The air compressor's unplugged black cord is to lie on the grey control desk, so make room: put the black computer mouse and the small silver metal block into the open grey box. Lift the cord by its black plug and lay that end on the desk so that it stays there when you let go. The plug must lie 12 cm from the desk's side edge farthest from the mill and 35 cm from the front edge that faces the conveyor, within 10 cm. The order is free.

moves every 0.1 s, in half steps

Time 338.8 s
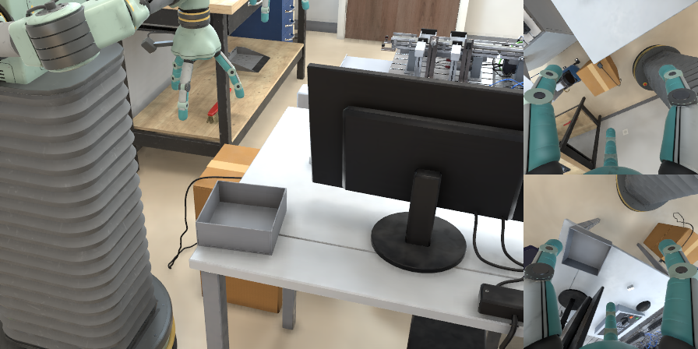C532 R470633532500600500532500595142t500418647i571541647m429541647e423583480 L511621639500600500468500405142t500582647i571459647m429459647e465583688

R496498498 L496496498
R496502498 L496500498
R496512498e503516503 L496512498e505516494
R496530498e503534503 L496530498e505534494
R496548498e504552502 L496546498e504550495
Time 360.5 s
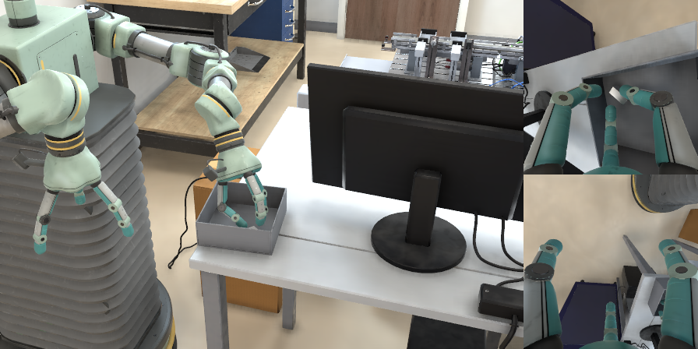C532 R424660461500600501569499573142t500418647i571541647m429541647e357620447 L496686500529583452404528492031t500524646i520488646m479488646e470644598

L490444526
L491446529500496500500
L491446531500496500500
L491450529502496501500
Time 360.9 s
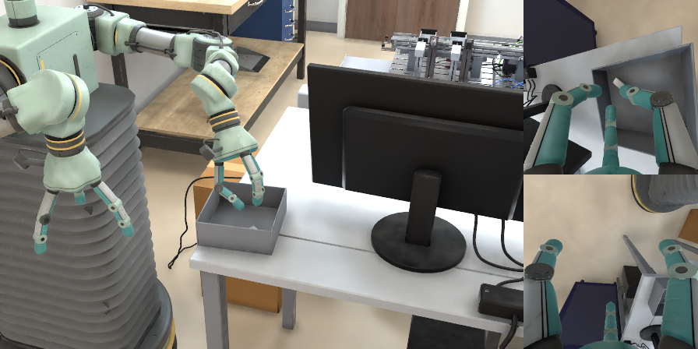C532 R424660461500600501569499573142t500418647i571541647m429541647e357620447 L495677504530583452405529490031t500524646i520488646m479488646e472638602

L494458524
L494472517
L496484509500498500500
L498492505
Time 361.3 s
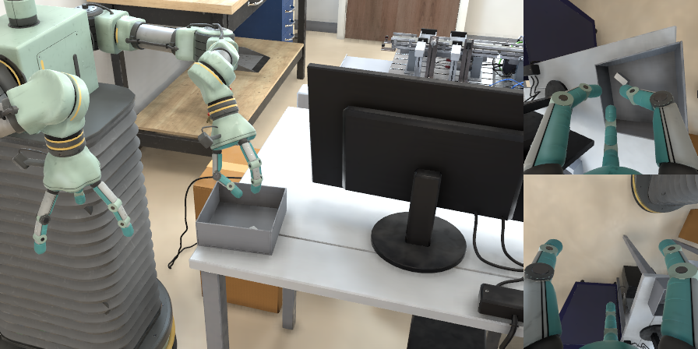C532 R424660461501600501569499573142t500418647i571541647m429541647e357620447 L495672507530583453405528489031t500524646i520488646m479488646e473634604

hold
hold
L499496506t500509500i508495500m493495500
L501496512t500517500i515491500m485491500
L504496520500498500500t500524500i521488500m479488500
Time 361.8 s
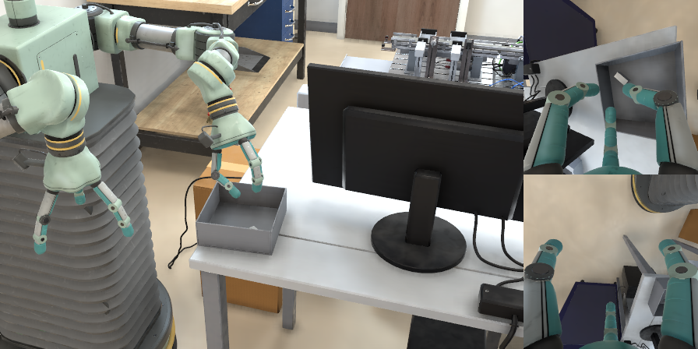C532 R424660461500600501569499573142t500418647i571541647m429541647e357620447 L495672507530583453405528489047t500532647i527484647m473485647e474634604

L507496527t500522500i520489500m480488500e506512520
L510494537500496500500
L513494545499496502500i507496500m493496500
L515492555500494500500
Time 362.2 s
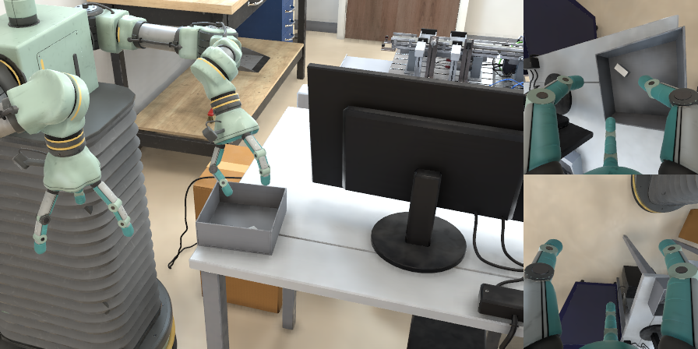C532 R424660461501600501569499573142t500418647i571541647m429541647e357619447 L497672512531583454405528487090t500553647i546474647m454473647e475635609

L520490564500494500500
L523488572498492499500
L526488580500492500500
L527490587500490500500
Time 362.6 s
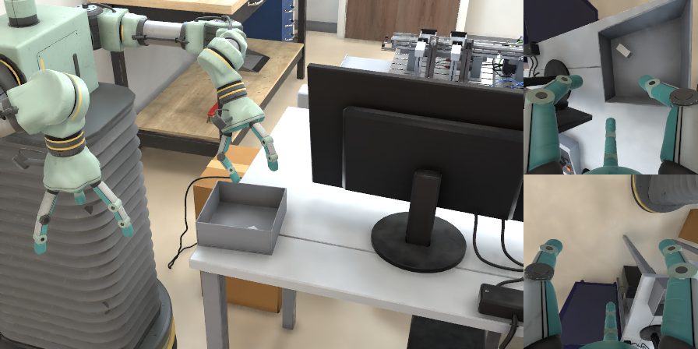C532 R424660461501600501569499573142t500418647i571541647m429541647e357619447 L501670524533583455406528482091t500554647i546473647m454473647e479634620

L528490594500490500500
L530490595500490500500e510504579
L532490594500490500500e507506573
L537492589500490500500
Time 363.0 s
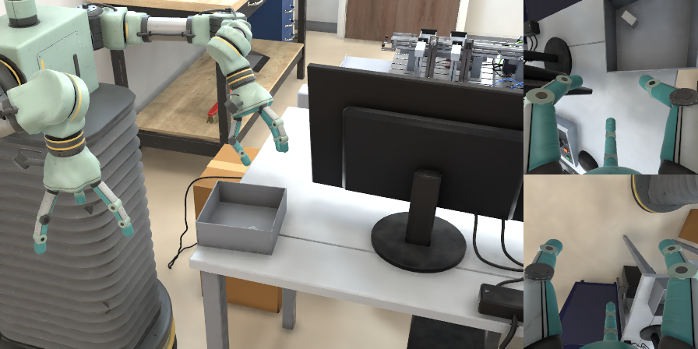C532 R424660461500600501569499573142t500418647i571541647m429541647e357620447 L506669540536583457407528477091t500554647i546473647m454473647e481634634

L542494587502490501500
L547496585502490501500
L553498583501490503500
L556498580499490502500
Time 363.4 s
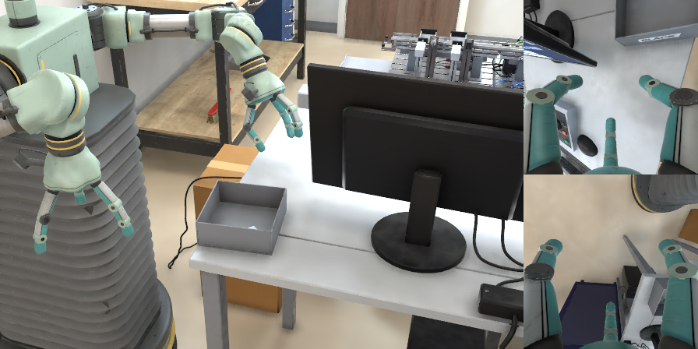C532 R424660461501600501569499573142t500418647i571541647m429541647e357620447 L515669554538583460408528471091t500554647i546473647m454473647e481634646

L561500578500490500500
L562500576500492500500
L563502574500490500500
L562500576500490500500
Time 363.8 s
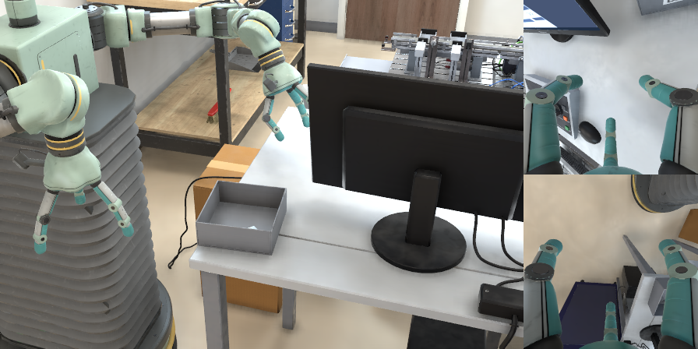C532 R424660461501600501569499573142t500418647i571541647m429541647e357620447 L526669568540583462410527466091t500554647i546473647m454473647e480634656

L562500576500490500500e493508534
L562500576502490501500e494508528
L562502576500490500500
L563502574500490500500
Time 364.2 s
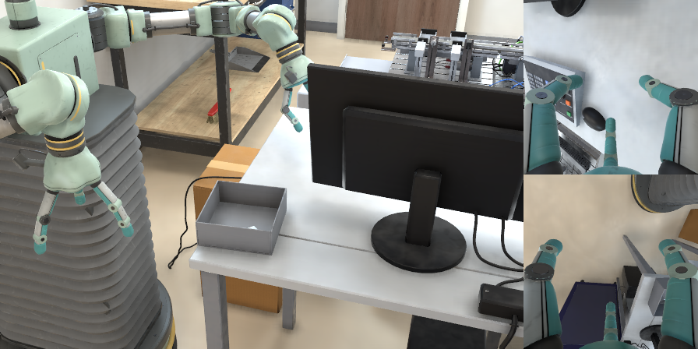C532 R424660461501600501569499573142t500418647i571541647m429541647e357620447 L537670580542584465412527461091t500554647i546473647m454473647e479635662

L564502573500492500500
L565508571502492501500
L566512567500492500500
L568518559501492498500
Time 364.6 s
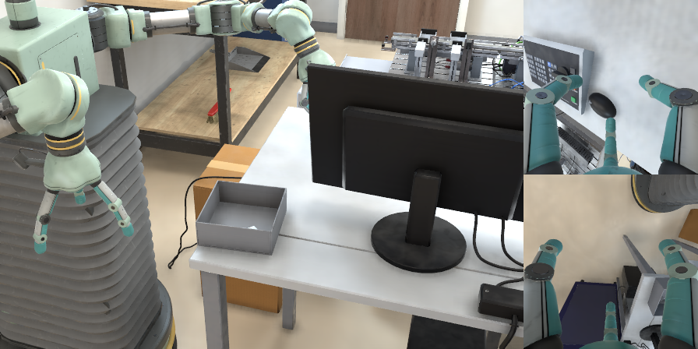C532 R424660461501600501569499573142t500418647i571541647m429541647e357620447 L549671593543584467414527457091t500554647i546473647m454473647e478635664

L565522551501492498500
L560524542501492498500
L553524537
L547522532500494500500
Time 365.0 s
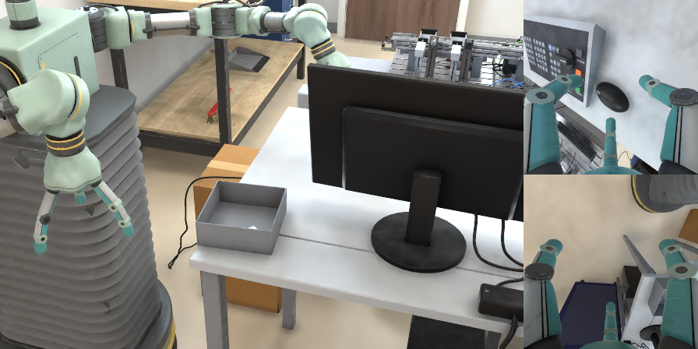C532 R424660461500600501569499573142t500418647i571541647m429541647e357620447 L560676601544584469416527453091t500554647i546473647m454473647e479637662

L542520528
L534516522500496500500
L527512519
L517506512
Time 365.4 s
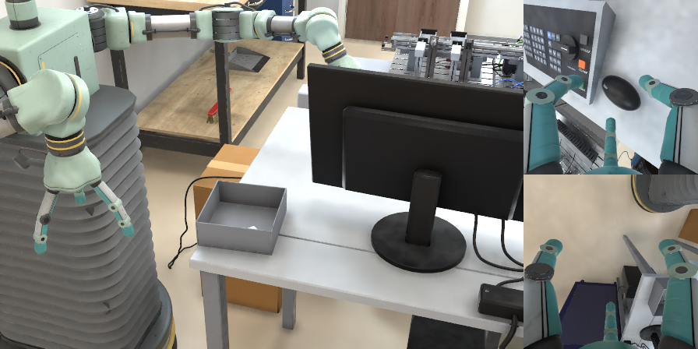C532 R424660461500600501569499573142t500418647i571541647m429541647e357620447 L567679605545584470417527451091t500554647i546473647m454473647e480638657

L510504511
hold
hold
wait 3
L497498501
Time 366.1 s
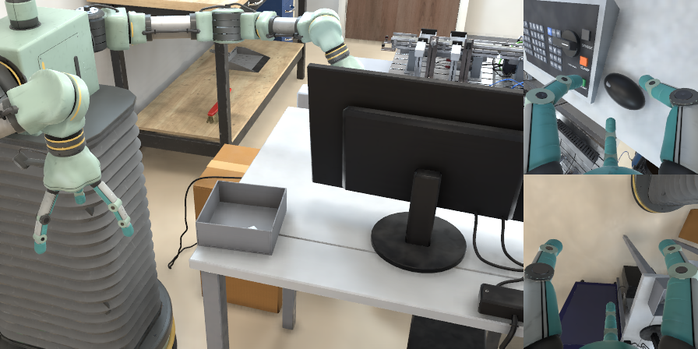C532 R424660461501600501569499573142t500418647i571541647m429541647e357620447 L569680606545584470417527451091t500554647i546473647m454473647e480638656

L499500502
L500502500
L500504500
L502506501
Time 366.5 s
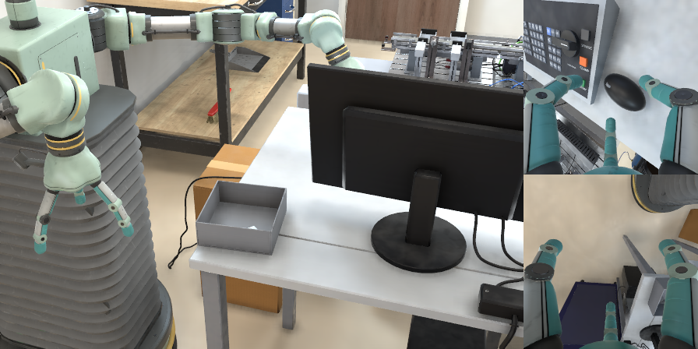C532 R424660461500600501569499573142t500418647i571541647m429541647e357620447 L569681605545584470417527451091t500554647i546473647m454473647e480638655

L502508501
L502510501
L502510501
L502512501
